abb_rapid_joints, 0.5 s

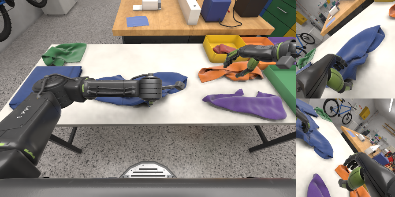R joints 95 82 -93 103 105 -47 -19, 491 -354 181, 14 10 -99, 81 56 17, 45, tips 15 17 124, 21 76 125, 4 77 125, -12 77 121, -28 79 110. L joints 70 16 -86 112 34 -103 98, 433 -7 61, 0 0 -100, -99 -16 0, 50, tips 15 -14 124, 21 -79 125, 4 -80 126, -13 -80 122, -27 -82 110. Torso joints 383. Base. Head 0 55. Camera 94 -3 540, 57 0 -82, 0 -100 0
T_ROB_R: MoveAbsJ [95.4,81.6,-93.0,103.0,104.6,-46.8,-18.6], vmax, fine, tool0;
T_ROB_R: g_MoveTo 44.6;
T_ROB_R: Set_thumb [15.0,17.2,124.2];
T_ROB_R: Set_index [21.2,76.5,125.1];
T_ROB_R: Set_middle [3.7,77.2,125.3];
T_ROB_R: Set_ring [-12.4,77.3,121.5];
T_ROB_R: Set_little [-28.0,79.5,109.6];
T_ROB_L: MoveAbsJ [69.6,15.6,-86.0,112.3,34.2,-103.3,98.0], vmax, fine, tool0;
T_ROB_L: g_MoveTo 50.2;
T_ROB_L: Set_thumb [15.1,-14.3,124.3];
T_ROB_L: Set_index [21.1,-79.1,125.3];
T_ROB_L: Set_middle [4.0,-79.9,125.5];
T_ROB_L: Set_ring [-12.5,-80.4,121.8];
T_ROB_L: Set_little [-27.4,-81.9,109.6];
Set_torso [382.6];
Set_base [0.0,0.0,0.0];
Set_head [0.0,55.0];

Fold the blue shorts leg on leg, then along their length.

T_ROB_R: MoveAbsJ [95.7,81.6,-92.8,103.0,104.6,-47.2,-18.5], vmax, fine, tool0;
T_ROB_R: g_MoveTo 44.9;
T_ROB_R: Set_thumb [15.2,17.0,124.2];
T_ROB_R: Set_index [21.2,76.7,125.1];
T_ROB_R: Set_ring [-12.4,77.7,121.5];
T_ROB_R: Set_little [-28.0,79.7,109.5];
T_ROB_L: MoveAbsJ [68.9,17.4,-88.9,111.0,32.6,-97.2,95.9], vmax, fine, tool0;
T_ROB_L: g_MoveTo 50.0;
T_ROB_L: Set_thumb [15.2,-14.5,124.3];
T_ROB_L: Set_index [21.2,-79.5,125.3];
T_ROB_L: Set_middle [3.9,-80.2,125.5];
T_ROB_L: Set_ring [-12.6,-80.2,121.8];
Set_torso [380.2];
